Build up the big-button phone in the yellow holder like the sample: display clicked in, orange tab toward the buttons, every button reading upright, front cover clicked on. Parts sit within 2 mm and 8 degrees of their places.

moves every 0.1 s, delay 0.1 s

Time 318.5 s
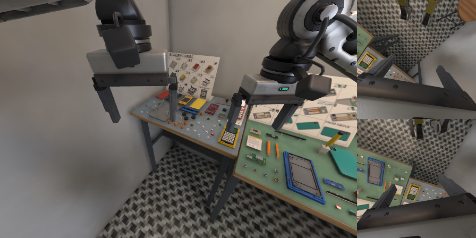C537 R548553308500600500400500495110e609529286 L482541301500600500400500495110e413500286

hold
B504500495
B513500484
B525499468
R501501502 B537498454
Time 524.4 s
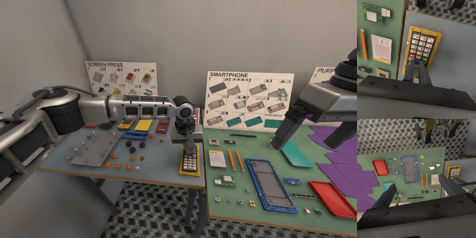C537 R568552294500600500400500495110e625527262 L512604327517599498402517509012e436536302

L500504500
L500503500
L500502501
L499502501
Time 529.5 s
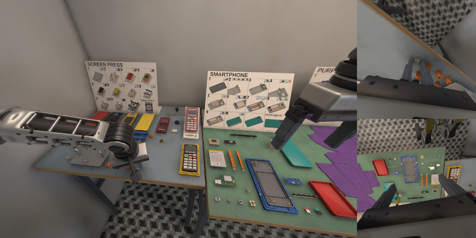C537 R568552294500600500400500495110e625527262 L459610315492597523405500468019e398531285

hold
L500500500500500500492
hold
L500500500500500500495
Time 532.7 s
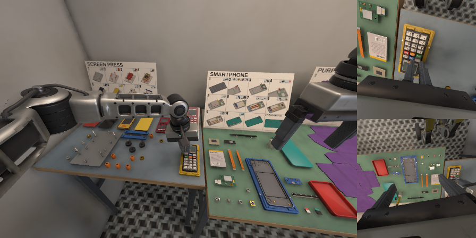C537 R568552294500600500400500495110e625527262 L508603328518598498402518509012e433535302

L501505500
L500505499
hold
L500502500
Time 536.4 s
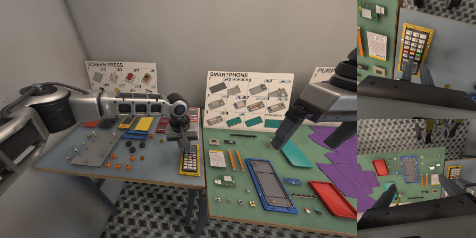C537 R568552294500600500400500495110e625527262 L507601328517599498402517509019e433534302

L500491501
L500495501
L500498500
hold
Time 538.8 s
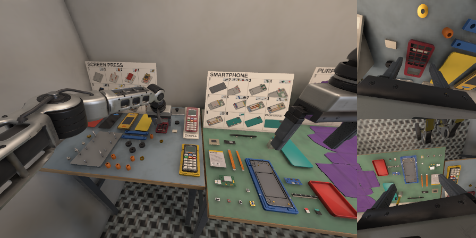C537 R568552294500600500400500495110e625527262 L477605376503596528400500509070e436539302

hold
hold
hold
L500502500
L499505500
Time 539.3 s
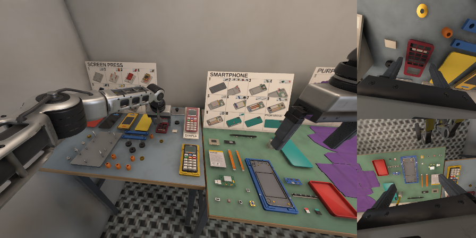C537 R568552294500600500400500495110e625527262 L477606376503596528400500509070e436539302

L499506500
L499504501
L500503500
L501503499
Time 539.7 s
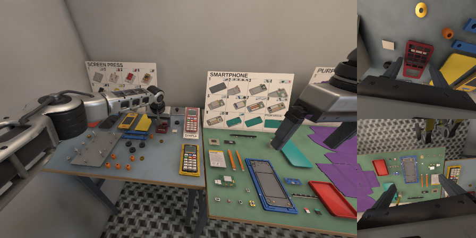C537 R568552294500600500400500495110e625527262 L477607376503596528400500509070e436540302

L500503499
L500502500
L500501500
hold
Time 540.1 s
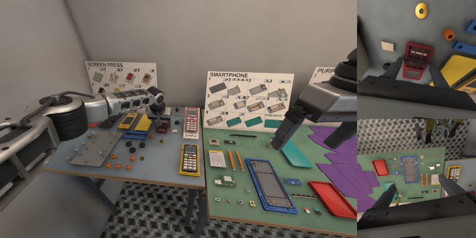C537 R568552294500600500400500495110e625527262 L477608376503596528400500509070e436540302

hold
hold
L501501500
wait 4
L501500500
hold
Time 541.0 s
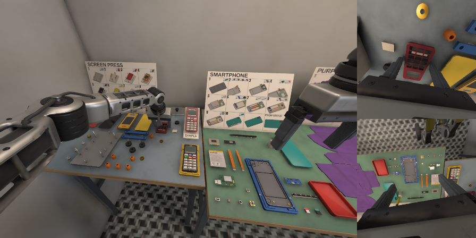C537 R568552294500600500400500495110e625527262 L477609376503596528400500509070e436541302

hold
hold
L500500500500500500475
hold
hold
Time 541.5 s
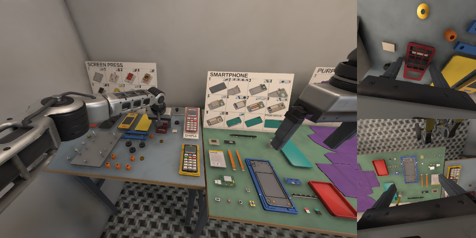C537 R568552294500600500400500495110e625527262 L477609376503596528400500509060e436541302

hold
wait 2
L500490498
L502480494e493484501
L510479481
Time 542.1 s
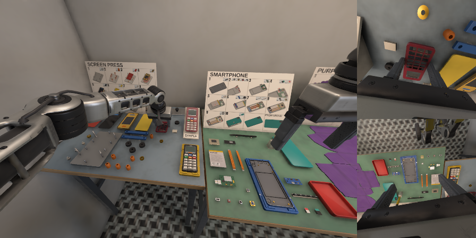C537 R568552294500600500400500495110e625527262 L478604375503596528400500509060e435537302

L519485467
L526492457
L531498451
L532502451e502491500
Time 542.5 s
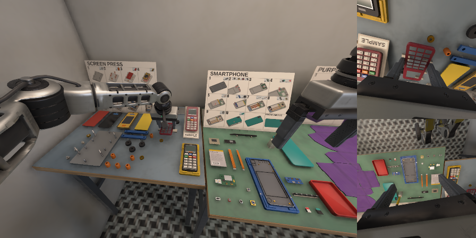C537 R568551294500600500400500495110e625526262 L489599357503596528400500509060e430530301

L531504452e507492501
L531503452e513494502
L530502453e515497502
L528501457e517497502
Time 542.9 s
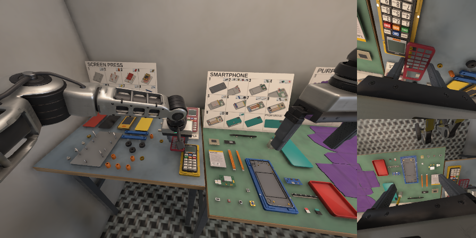C537 R568552294500600500400500495110e625527262 L502601336502596528400500509060e435528302

L525501462e519498502
L519503470e515499501
L513507479
L506508489
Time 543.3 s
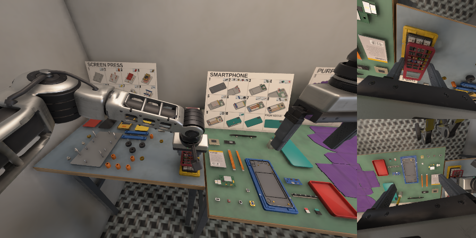C537 R568552294500600500400500495110e625526262 L511602324503596528400500509060e440527302

L502507496
L500504499
hold
L499500501
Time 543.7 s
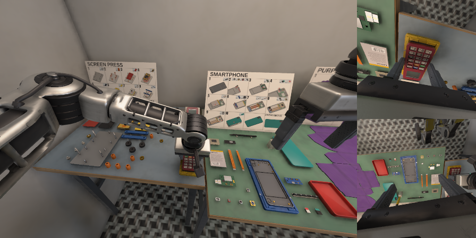C537 R567552294500600500400500495110e625527262 L512604322503596528400500509060e442529302

hold
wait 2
L500501500
hold
hold
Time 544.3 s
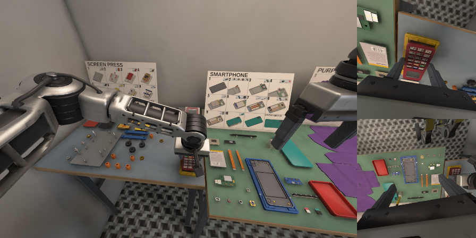C537 R568552294500600500400500495110e625527262 L511605322503596528400500509060e442529302

hold
L500501500
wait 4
L500501500
L500503500
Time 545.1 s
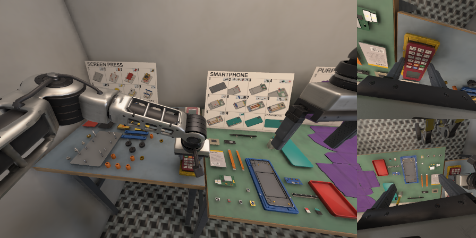C537 R568552294500600500400500495110e625527262 L511605322503596528400500509060e442529302

L500503500
L500503500
hold
hold
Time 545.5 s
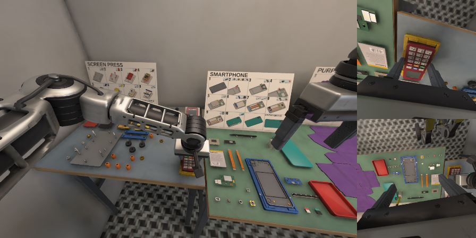C537 R568552294500600500400500495110e625527262 L511606322503596528400500509060e442530303

L500502500
L500503500
L500503500500501500500
L500504500
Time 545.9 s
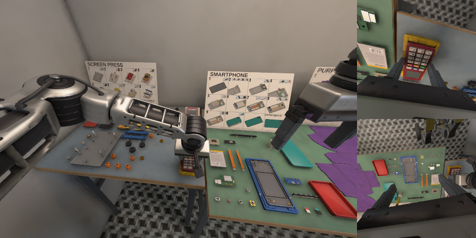C537 R568552294500600500400500495110e625527262 L511606322502596528400499509060e442530303

L500503500500500501500
L500500500500500500500
hold
hold
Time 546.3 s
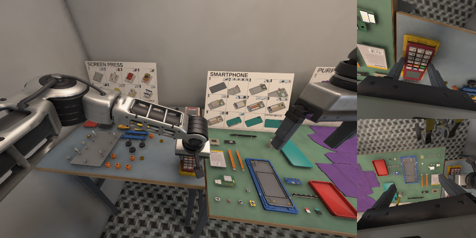C537 R568552294500600500400500495110e625527262 L511606322501596528400498510060e443530303

hold
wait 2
L499499500
hold
L500498500
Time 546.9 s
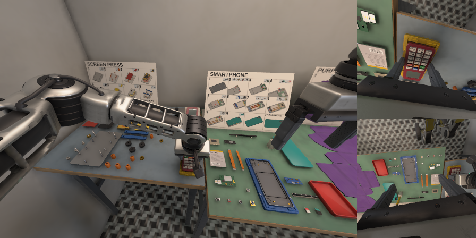C537 R567552294500600500400500495110e625527262 L511606322502596528400499510060e442530302

hold
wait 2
L500500500
L500501500
L500502500
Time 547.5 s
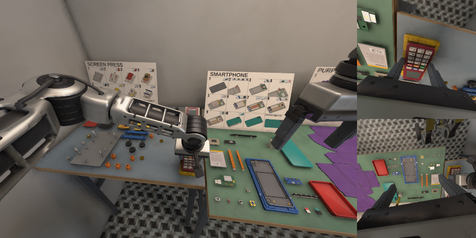C537 R568552294500600500400500495110e625527262 L511606322502596528400499510060e442530302

hold
hold
L500500500500500500516
hold
hold
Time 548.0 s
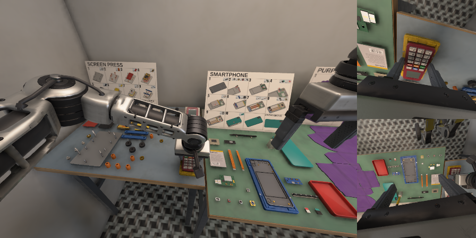C537 R568552294500600500400500495110e625527262 L511606322502596528400499510076e442530302

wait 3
L500499500
L500491500
L500481499
L499472495
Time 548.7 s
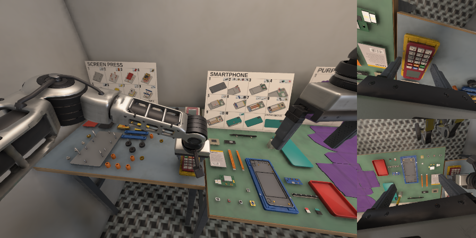C537 R568552294500600500400500495110e625527262 L511603322502596528400499510076e442528302

L499468490
L499472486
L499478486e497484497
L499485490e498486497
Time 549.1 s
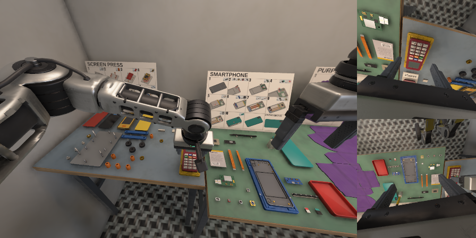C537 R568552294500600500400500495110e625527262 L511592318502596528400499510076e440522302

L499491494e499494499
Le499498500
L500500499
hold
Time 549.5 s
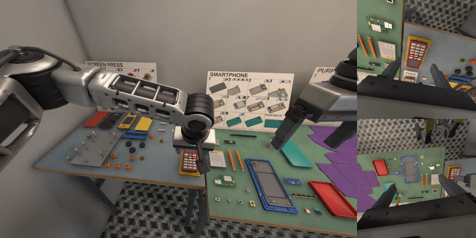C537 R568552294500600500400500495110e625527262 L511587315502596528400499510076e439519301

hold
hold
hold
hold
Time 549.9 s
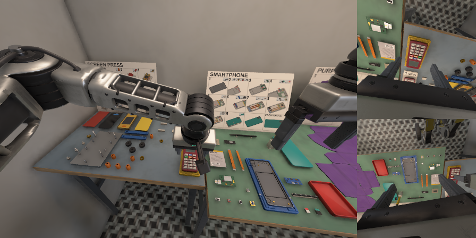C537 R568552294500600500400500495110e625527262 L511588315502596528400499510076e440519301

hold
hold
hold
hold
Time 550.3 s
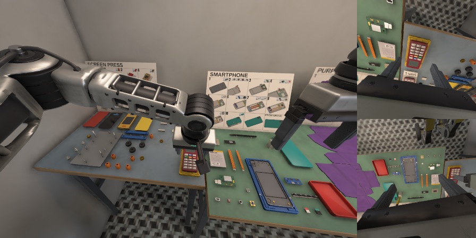C537 R568552294500600500400500495110e625527262 L511588315502596528400499510076e440519301

done
